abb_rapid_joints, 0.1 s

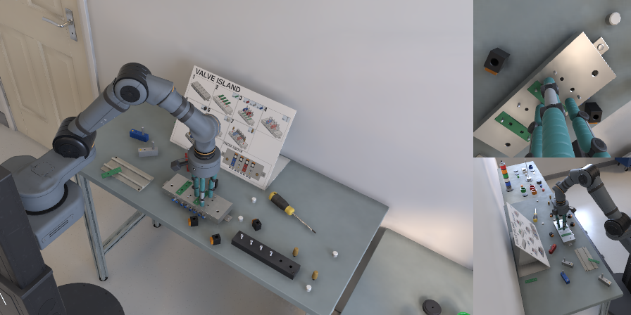R joints -1 60 34 99 -15 55 -74, 414 -328 904, 0 0 -100, 0 -100 0, 37. Torso joints 736. Base. Camera -436 -911 2087, 63 35 -69, 55 -83 7
MoveAbsJ [-1.1,60.3,34.1,98.8,-14.6,54.9,-73.6], vmax, fine, tool0;
g_MoveTo 37.3;
Set_torso [736.4];
Set_base [0.0,0.0,0.0];

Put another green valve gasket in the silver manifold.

MoveAbsJ [-1.0,60.0,33.5,98.7,-14.9,55.6,-73.7], vmax, fine, tool0;
g_MoveTo 37.7;
